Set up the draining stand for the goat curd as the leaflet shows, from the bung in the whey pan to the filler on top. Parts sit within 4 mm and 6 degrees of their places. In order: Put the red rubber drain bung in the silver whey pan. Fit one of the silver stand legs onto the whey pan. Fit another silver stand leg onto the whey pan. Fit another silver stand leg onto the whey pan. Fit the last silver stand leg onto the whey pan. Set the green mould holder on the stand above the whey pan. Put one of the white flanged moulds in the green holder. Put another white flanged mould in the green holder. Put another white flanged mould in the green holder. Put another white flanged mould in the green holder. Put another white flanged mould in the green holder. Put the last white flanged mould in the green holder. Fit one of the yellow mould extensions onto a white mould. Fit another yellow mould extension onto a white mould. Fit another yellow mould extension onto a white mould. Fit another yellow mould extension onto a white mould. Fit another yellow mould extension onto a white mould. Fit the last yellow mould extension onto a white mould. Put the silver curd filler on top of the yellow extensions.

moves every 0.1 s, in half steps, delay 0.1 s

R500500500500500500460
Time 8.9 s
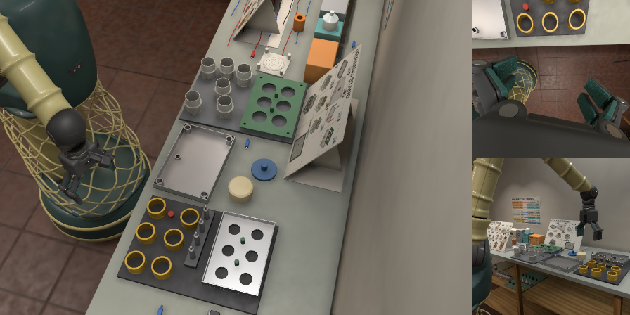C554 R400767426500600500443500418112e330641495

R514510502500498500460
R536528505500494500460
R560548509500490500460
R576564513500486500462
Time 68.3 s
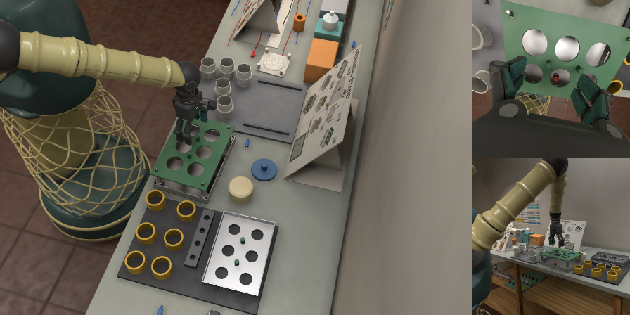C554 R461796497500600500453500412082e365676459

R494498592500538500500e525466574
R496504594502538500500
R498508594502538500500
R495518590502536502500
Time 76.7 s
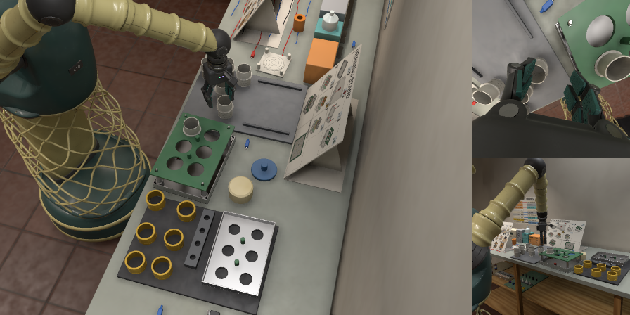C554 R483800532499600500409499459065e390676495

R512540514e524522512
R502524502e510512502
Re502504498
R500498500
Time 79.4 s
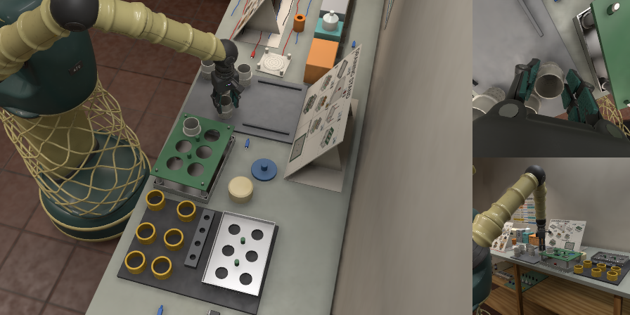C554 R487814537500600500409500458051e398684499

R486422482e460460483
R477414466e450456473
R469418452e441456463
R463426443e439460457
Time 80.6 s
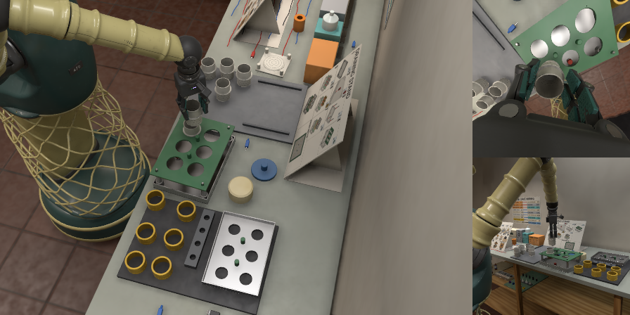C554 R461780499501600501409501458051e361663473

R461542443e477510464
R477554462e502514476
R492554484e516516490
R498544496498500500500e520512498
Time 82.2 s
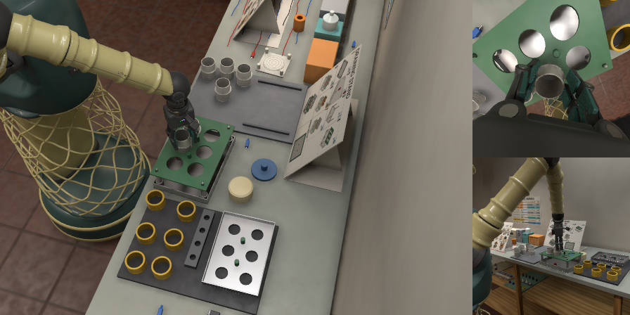C554 R453800487500600500409500459051e361668465

R498526502
R500520500
R500512500
hold
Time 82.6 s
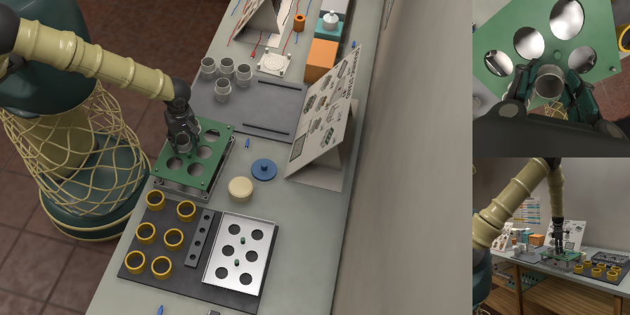C554 R453806488500600500409500458051e364671464

hold
R500504500500500500514
R500504500500500500508
hold
hold
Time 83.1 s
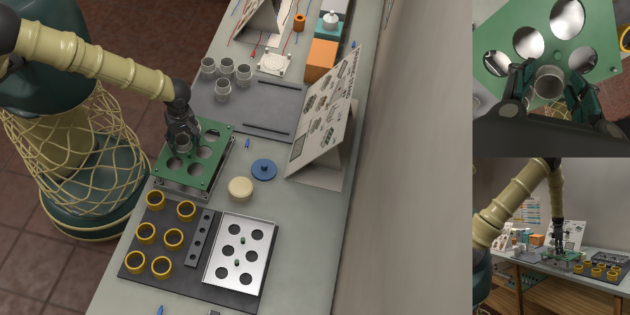C554 R453806487500600500409500458065e364671464

hold
hold
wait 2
R500472502
R502448506500502500500
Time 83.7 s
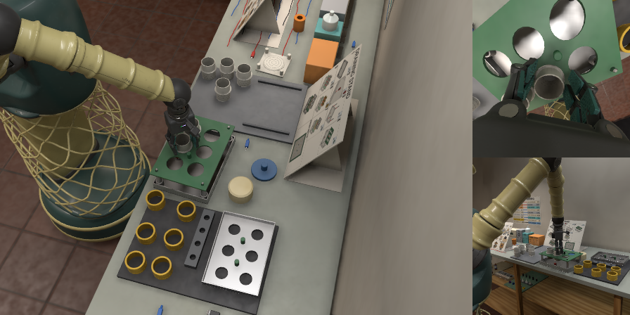C554 R453806487500600500409500458059e364671464

R512444530500506500500e488480520
R521458550500510500500e506486528
R519480538e508504500
R508494514e499526462
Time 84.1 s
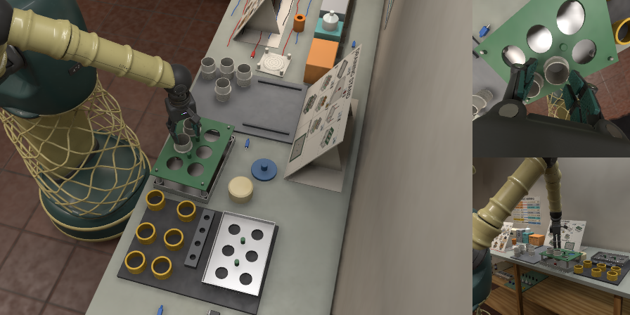C554 R455796493500600500407500462059e362667468

Re493540440
Re491544438
Re493546440
Re495548442
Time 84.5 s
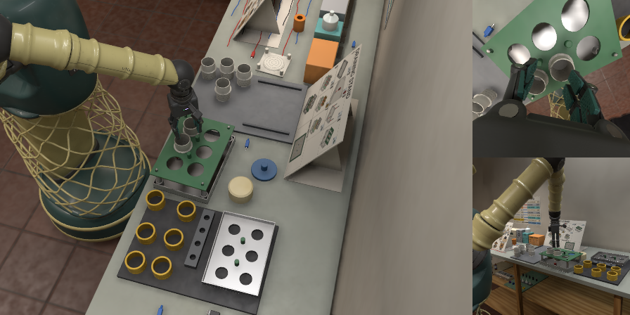C554 R456795494500600500407500463059e361674458

Re495550444
R508498522500506500506e512536472
R529494564500514500500e540508523
R544494597500518500500e563490561
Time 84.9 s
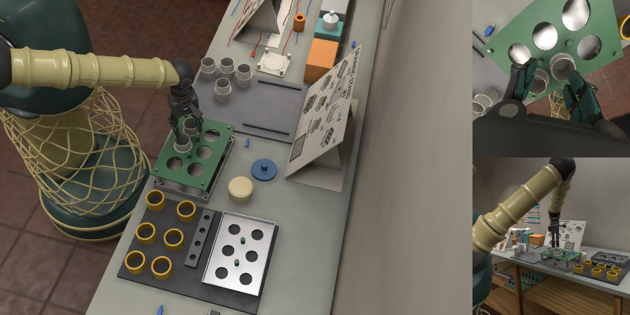C554 R457795496500600500406500465059e361683448

R546498607500520500500e567488573
R544502601500520500500e565490575
R544506597500520500500e565496577
R548510601500520500500e563500579
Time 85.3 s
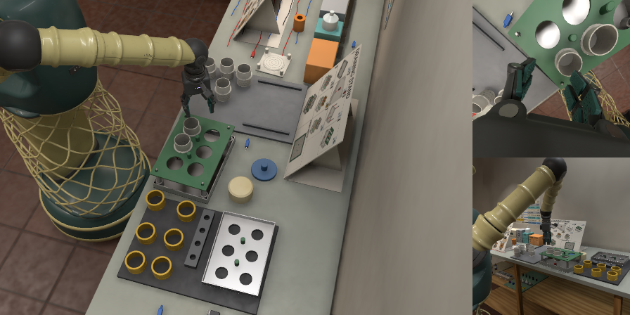C554 R466794517500600500402500479065e375681463

R548512603500520498500e561502581
R544516601502520498500e559506581
R542520597502520498500e557512579
R541526591500520498500e553518577
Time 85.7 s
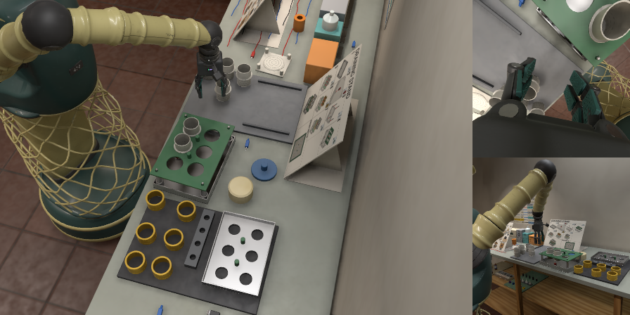C554 R476797539500600500400500494065e389681481

R537530583500518500500
R525534562502512500500
R510538530502506498500
R502532508
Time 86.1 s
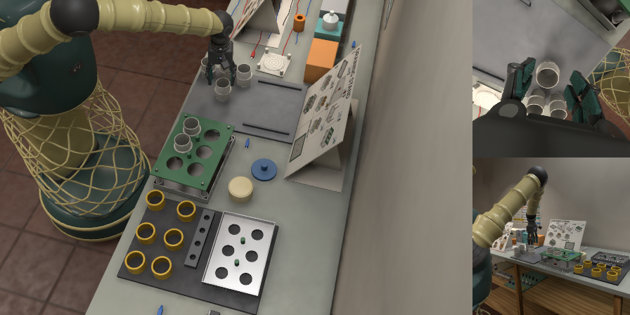C554 R483804557499600500400499506065e399686496

R500516500
hold
hold
hold
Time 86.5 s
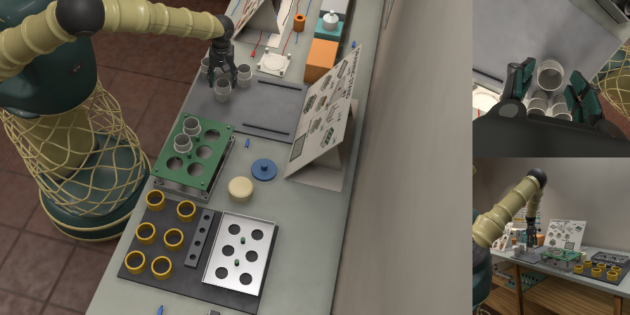C554 R484808558500600500400500507065e401687498

hold
hold
R498500498
hold
hold
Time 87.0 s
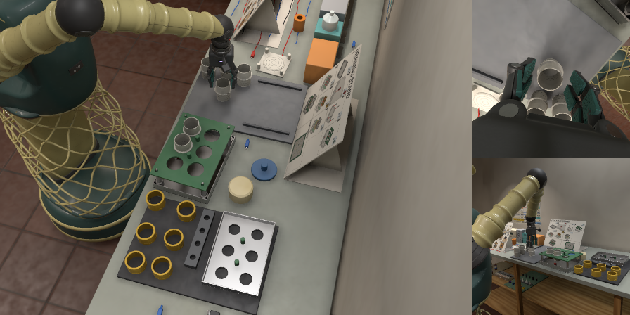C554 R484808558500600500400500507065e401687498

hold
R500510500e506508498
R500520500e510512498
R500526500e510512502
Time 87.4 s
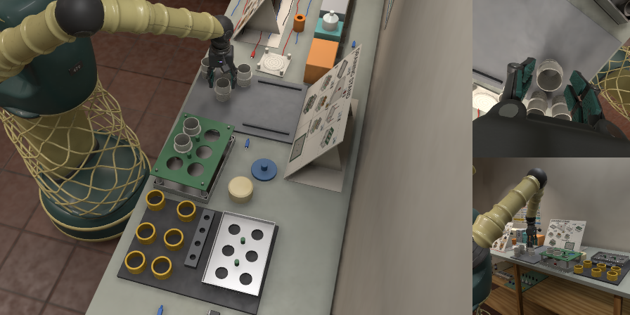C554 R483809558500600500400500507065e401688497

R500524502e508510504
R500516502e506508502
R500508500e504504500
Re502502500
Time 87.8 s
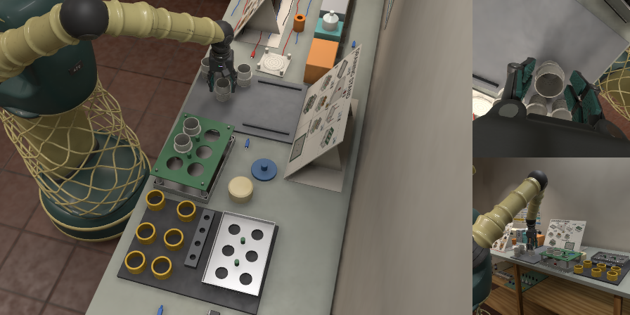C554 R484813558500600500400500507065e403690498

hold
R500500500500500500460
R500500500500500500460
R500500500500500500460
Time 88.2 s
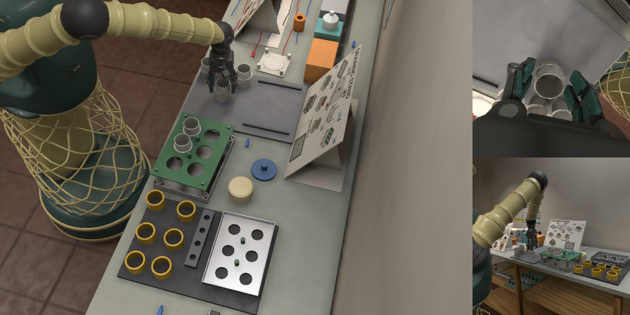C554 R484814558500600500400500507065e403690498

R498500502500500500460
R498500502500500500490
R500500500500500500490
R500500500500500500490
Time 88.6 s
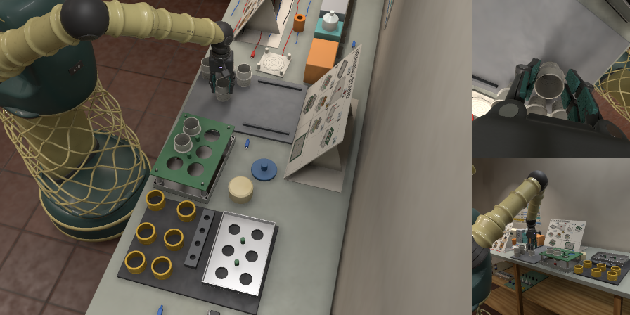C554 R484814558500600500400500507050e403690498

R500500500
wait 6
R500500502
hold
hold
hold
R496474494
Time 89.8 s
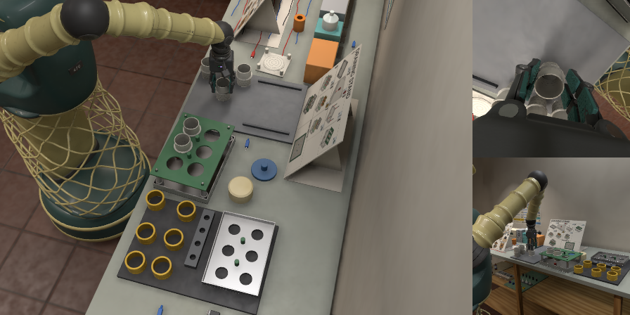C554 R484814558500600500400500507050e403690498

R492446486e474472482
R481428462e457462465
R471426438e445458449
R465432421e437460435
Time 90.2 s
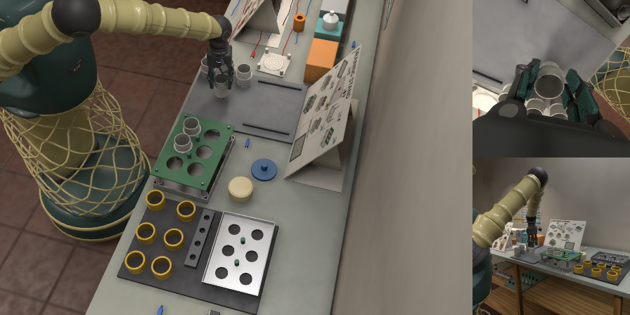C554 R481803552501600500400501507050e394682491

R461438413e435466433
R459448409e433472433
R458452407e433476435
R458458405e433480435
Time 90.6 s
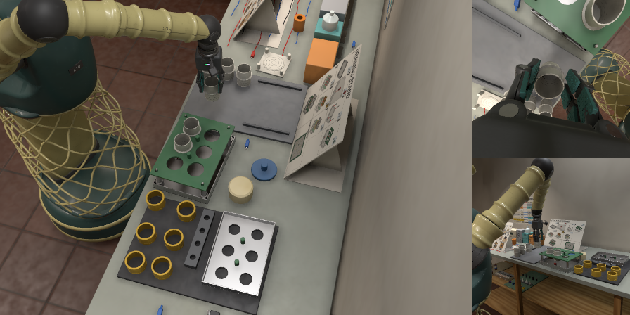C554 R474791536501600501400501507050e383677480

R456460403e429482437
R456464401e429488439
R456468401e429492439
R456474399e429496441
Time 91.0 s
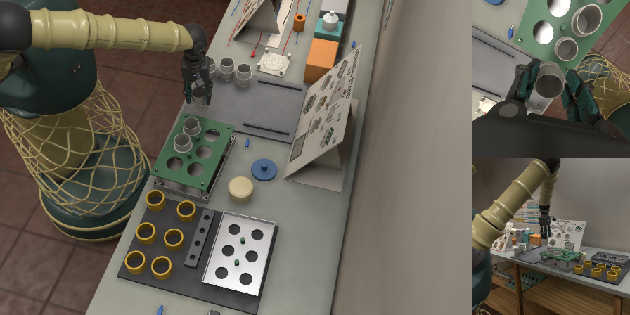C554 R465782515501600501400501507050e368673465

R456480399e431500443
R454490399e431506445
R452500399e433510447
R454512403e441516449
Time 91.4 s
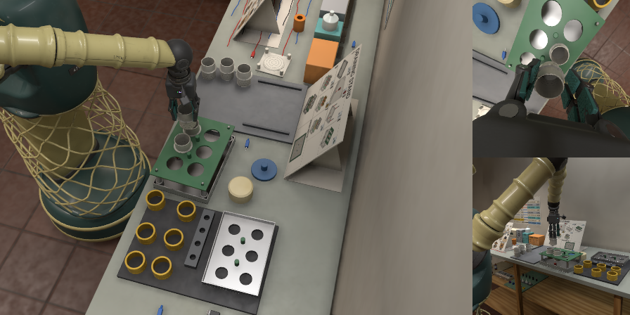C554 R455778493500600501400500507050e352673452

R459528409e451520453
R469548426e471526460
R481562448e494528470
R492562474e508522484
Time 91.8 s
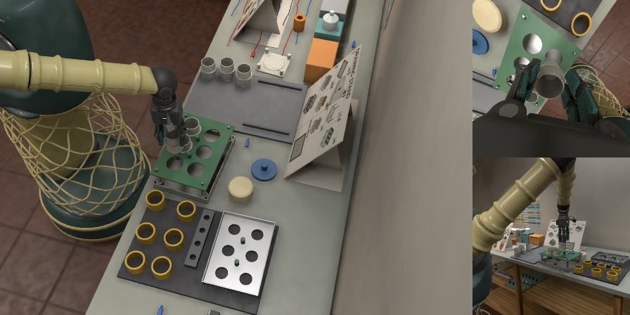C554 R446786473500600501400500507050e342679440

R498548494e514514492
R498526502e510508498
Re502502500
hold
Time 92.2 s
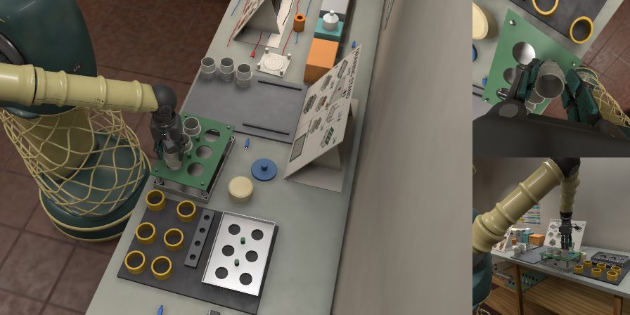C554 R446794471500600500400500507050e344681439

hold
hold
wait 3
R502498502
hold
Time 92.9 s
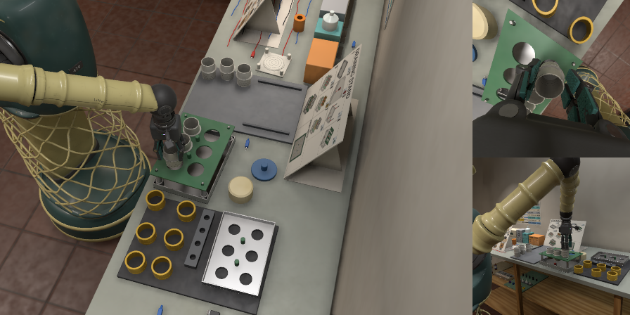C554 R446794471500600500400500507050e344681439

hold
R500500500
R500502498
R500504496
R500506498
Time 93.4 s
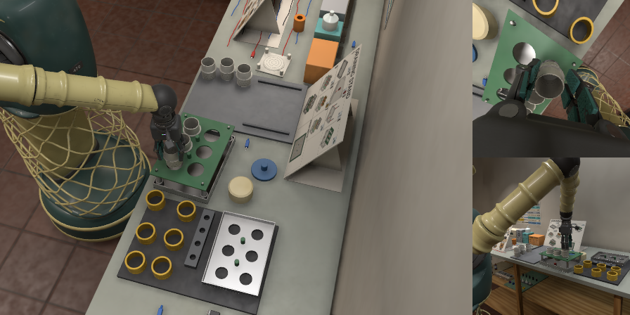C554 R446794470500600500400500507050e344681439

R500510498
R500518500
R500528502
R498532502e512512496
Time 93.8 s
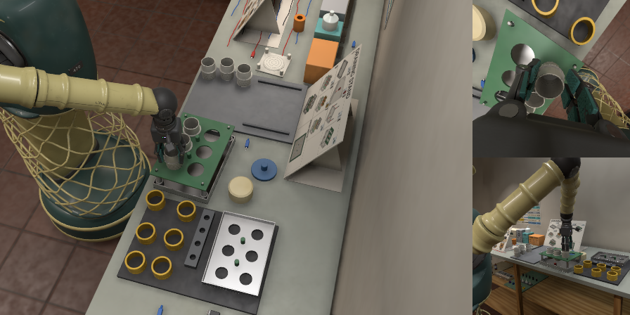C554 R446797470500600500400500507050e345682439

R498534502e512514494
R498530502e512512496
R498524502e510508498
R500516502e508506498
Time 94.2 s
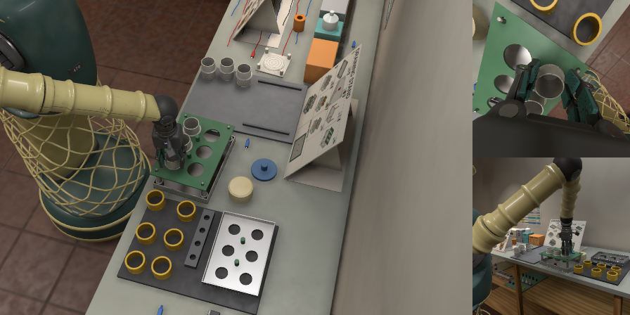C554 R446804470500600500400500507050e347684438

hold
hold
hold
R498502500500500500515
R498502500500500500509
